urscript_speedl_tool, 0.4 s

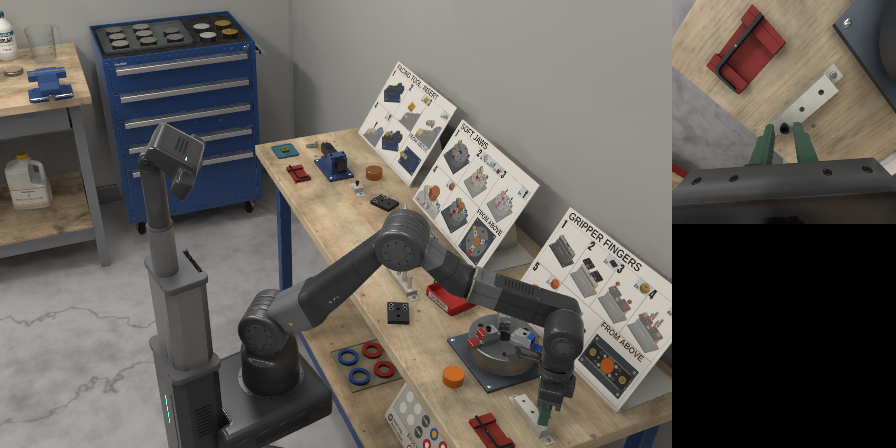R 461 1214 1086, -1 100 0, 30 0 95, 24. Base. Camera 2168, 1 56 83, 100 -1 0

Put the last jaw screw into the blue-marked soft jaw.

speedl(in_tool([-0.002, 0.001, 0.017, 0.00, 0.00, 0.00]), a=5)
rq_move(199)
set_base([0.000, 0.000, 0.000])
